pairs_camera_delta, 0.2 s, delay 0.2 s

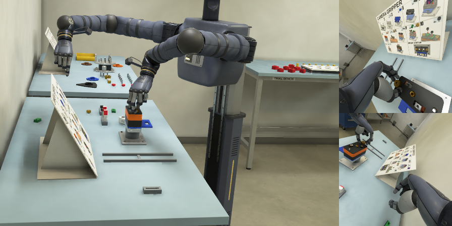R -437 -175 2027, -8 96 26, 18 27 -95, 10, tips 16 29 125, 15 65 125, 7 44 74, -10 40 66, -21 39 60. L -135 -18 1888, -8 96 26, 38 -21 90, 24, tips 15 -28 124, 24 -66 125, 6 -67 125, -10 -41 66, -21 -39 60. Base. Camera 1490, 8 -96 -27

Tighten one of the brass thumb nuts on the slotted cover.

R: position x=+0 y=+0 z=+0 grip=+1 thumb thumb_x=+0 thumb_y=+0 thumb_z=+0 index index_x=+0 index_y=-1 index_z=-1 middle middle_x=+0 middle_y=+0 middle_z=+0 ring ring_x=+0 ring_y=+0 ring_z=-1 little little_x=+0 little_y=+0 little_z=+0 | L: position x=+0 y=+0 z=+0 rotation rx=+0.0 ry=+0.1 rz=+0.0 grip=-10 thumb thumb_x=+0 thumb_y=-5 thumb_z=+0 index index_x=+0 index_y=+7 index_z=+0 middle middle_x=+0 middle_y=+7 middle_z=+0 ring ring_x=+0 ring_y=+0 ring_z=-1 little little_x=+0 little_y=+0 little_z=+0 | base forward=+0 left=+0 turn_left=+0.0
